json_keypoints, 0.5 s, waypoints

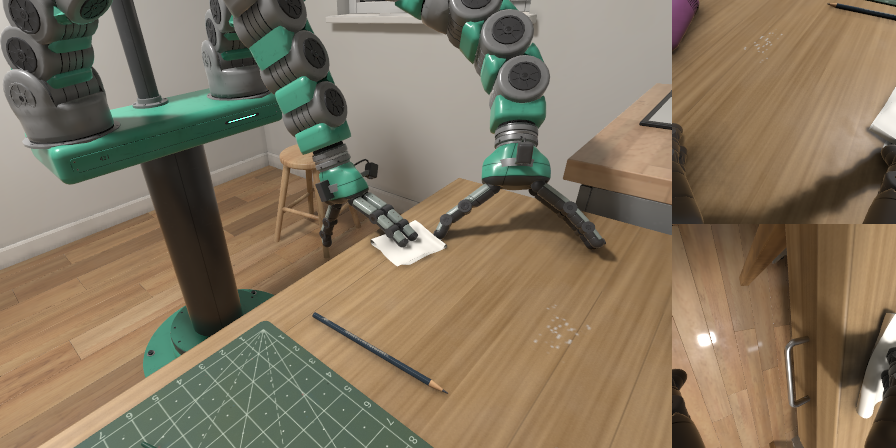R 674 17 714, 43 -2 -90, 90 -2 43, 126, tips 0 -102 125, 12 103 128, -12 103 128. L 885 101 764, 34 -54 -77, -88 -47 -6, 126, tips 0 102 125, 12 -102 129, -12 -102 129. Camera 1058 -408 1099, -63 59 -51, 71 70 -6
{"right": {"points": [622.2, 19.3, 822.0, 608.5, 18.9, 682.2, 740.1, 15.6, 745.7], "thumb": [0.0, -101.9, 125.5], "index": [11.5, 102.7, 128.2], "middle": [-11.5, 102.5, 128.3]}, "left": {"points": [844.0, 165.9, 855.9, 820.6, 66.8, 759.2, 949.4, 135.1, 768.3], "thumb": [0.0, 102.0, 125.3], "index": [11.5, -102.3, 128.5], "middle": [-11.5, -102.3, 128.5]}}

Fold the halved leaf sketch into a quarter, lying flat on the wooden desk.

{"right": {"points": [602.2, 40.4, 847.4, 590.5, 41.8, 707.4, 720.1, 24.3, 772.7], "thumb": [0.0, -102.1, 125.1], "index": [11.5, 101.9, 129.3], "middle": [-11.5, 101.3, 129.0]}, "left": {"points": [843.1, 165.1, 852.7, 822.5, 66.9, 754.3, 950.7, 135.6, 767.3], "thumb": [0.0, 100.6, 126.1], "index": [11.5, -102.3, 128.1], "middle": [-11.5, -102.3, 128.1]}}
